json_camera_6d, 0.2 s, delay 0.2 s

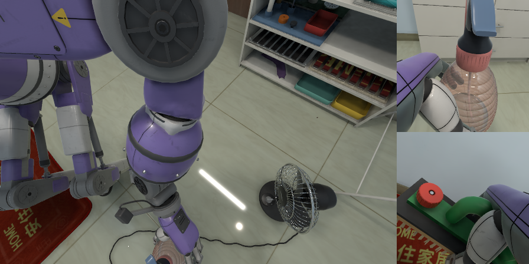R -989 187 525, 6 44 90, -84 51 -19, 46, tips 16 10 124, 21 71 126, 5 71 125, -12 70 121. L -66 302 412, -29 80 52, -85 -47 24, 81, tips 14 -1 124, 21 -96 125, 4 -97 125, -13 -90 122. Base. Camera 1013, -6 -43 -90
{"right": {"position": [-0.989, 0.187, 0.525], "rotation": [0.538, 0.743, -0.399, -0.841, 0.506, -0.191], "gripper": 0.046, "thumb": [0.016, 0.010, 0.124], "index": [0.021, 0.071, 0.126], "middle": [0.005, 0.071, 0.125], "ring": [-0.012, 0.070, 0.121]}, "left": {"position": [-0.066, 0.302, 0.412], "rotation": [-0.437, 0.375, -0.818, -0.850, -0.470, 0.239], "gripper": 0.081, "thumb": [0.014, -0.001, 0.124], "index": [0.021, -0.096, 0.125], "middle": [0.004, -0.097, 0.125], "ring": [-0.013, -0.090, 0.122]}, "base": [0.000, 0.000, 0.000]}

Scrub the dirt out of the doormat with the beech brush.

{"right": {"position": [-0.988, 0.186, 0.524], "rotation": [0.538, 0.743, -0.398, -0.841, 0.506, -0.191], "gripper": 0.031, "thumb": [0.018, 0.055, 0.112], "index": [0.020, 0.048, 0.118], "middle": [0.005, 0.059, 0.120], "ring": [-0.012, 0.064, 0.120]}, "left": {"position": [-0.066, 0.302, 0.412], "rotation": [-0.437, 0.375, -0.818, -0.850, -0.470, 0.239], "gripper": 0.066, "thumb": [0.016, -0.045, 0.117], "index": [0.020, -0.065, 0.125], "middle": [0.005, -0.082, 0.124], "ring": [-0.012, -0.086, 0.122]}, "base": [0.095, 0.065, 0.167]}
